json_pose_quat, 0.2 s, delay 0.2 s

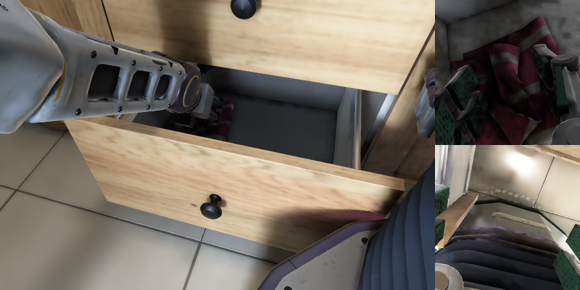R 347 54 346, 0 0 -100, 0 -100 0, 112. L 504 455 143, 61 4 -79, 3 -100 -3, 60. Camera 26 261 616, 62 21 -75, 29 -96 -2
{"right": {"position": [0.347, 0.054, 0.346], "rotation": [0.001, 1.000, 0.000, -0.001], "gripper": 0.112}, "left": {"position": [0.504, 0.455, 0.143], "rotation": [0.019, -0.946, -0.009, -0.323], "gripper": 0.060}}

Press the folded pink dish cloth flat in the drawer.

{"left": {"position": [0.515, 0.454, 0.139], "rotation": [0.017, -0.946, -0.010, -0.323]}}
